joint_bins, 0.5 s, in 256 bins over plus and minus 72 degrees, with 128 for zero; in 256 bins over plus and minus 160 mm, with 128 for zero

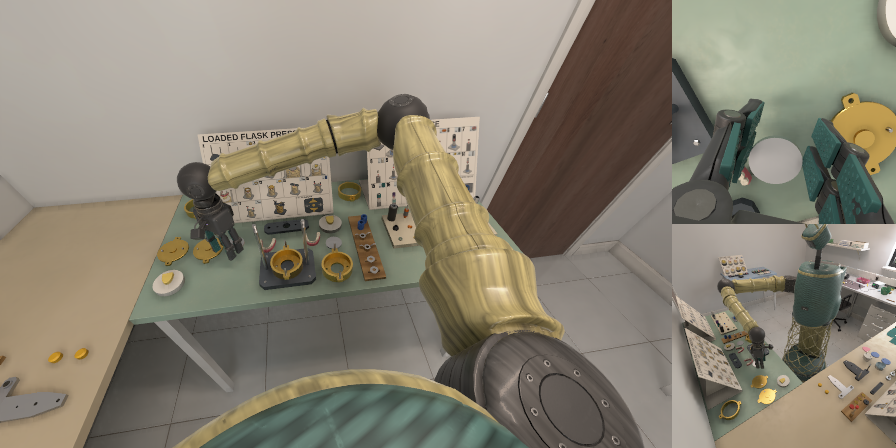R joints 99 34 73 104 94 77 -49, 722 -62 844, -1 0 -100, 89 46 -1, 50. Torso joints 580. Base. Head -33 44. Camera 119 -46 1432, 60 -40 -70, -55 -83 0

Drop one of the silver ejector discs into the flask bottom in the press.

132 134 129 131 132 131 123 105 128 128 128 128 128 128
